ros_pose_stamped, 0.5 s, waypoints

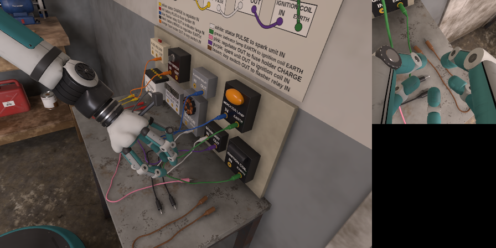R 465 -420 162, 39 -62 -68, -89 -6 -46, 39, tips 0 -28 146, 26 -9 147, 16 23 146, -16 22 146, -26 -8 146. Base. Camera 216 -711 553, 59 55 -59, 71 -70 5
pose: {position: {x: 0.4653, y: -0.4199, z: 0.1622}, orientation: {x: 0.611, y: -0.682, z: 0.397, w: 0.066}}
gripper: {position: 0.0394}
thumb: {thumb_x: 0.0000, thumb_y: -0.0279, thumb_z: 0.1463}
index: {index_x: 0.0261, index_y: -0.0087, index_z: 0.1467}
middle: {middle_x: 0.0162, middle_y: 0.0225, middle_z: 0.1463}
ring: {ring_x: -0.0162, ring_y: 0.0222, ring_z: 0.1464}
little: {little_x: -0.0264, little_y: -0.0084, little_z: 0.1461}
base: {forward: 0.0000, left: 0.0000, turn_left: 0.000}

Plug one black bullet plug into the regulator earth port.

pose: {position: {x: 0.4538, y: -0.3996, z: 0.0761}, orientation: {x: 0.437, y: -0.822, z: 0.276, w: 0.238}}
gripper: {position: 0.0420}
thumb: {thumb_x: 0.0000, thumb_y: -0.0288, thumb_z: 0.1463}
index: {index_x: 0.0273, index_y: -0.0093, index_z: 0.1467}
middle: {middle_x: 0.0173, middle_y: 0.0237, middle_z: 0.1463}
ring: {ring_x: -0.0172, ring_y: 0.0235, ring_z: 0.1464}
little: {little_x: -0.0278, little_y: -0.0086, little_z: 0.1461}
